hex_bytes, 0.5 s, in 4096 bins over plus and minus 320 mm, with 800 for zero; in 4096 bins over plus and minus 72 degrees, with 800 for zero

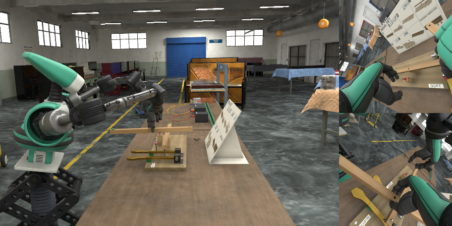R -92 344 1458, -1 100 0, -21 0 98, 16, tips 15 31 124, 24 62 125, 6 62 125, -10 43 56, -22 42 51. L -109 294 1629, -12 95 27, -89 2 -46, 31, tips 14 -23 124, 23 -70 125, 6 -70 125, -10 -40 66, -21 -39 59. Base. Camera 1376, 0 18 98, 100 2 0

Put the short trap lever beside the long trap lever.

800800800800800800FCA8008008008008008008008008008008008008008008007FE7FF801800800800AD68008008008008008008008008008008008008008008007C4AE5802
